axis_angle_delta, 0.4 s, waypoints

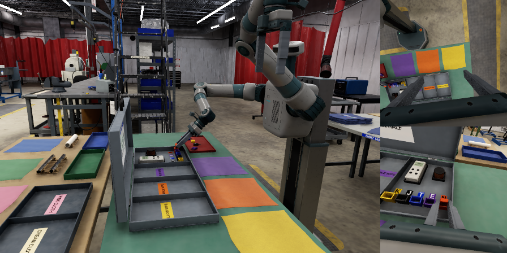R 649 -126 55, 71 0 -70, 1 -100 0, 24. L 460 562 526, 0 0 -100, 0 100 0, 128. Base. Camera 862 1320 537, -19 -95 -24, -98 19 2

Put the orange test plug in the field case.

right position: 0.0 0.1 -0.1; gripper: 3.9
left position: 0.0 0.0 0.0; rotation: -0.09 -0.99 -0.10 0.1
base: 0.0 0.0 0.0
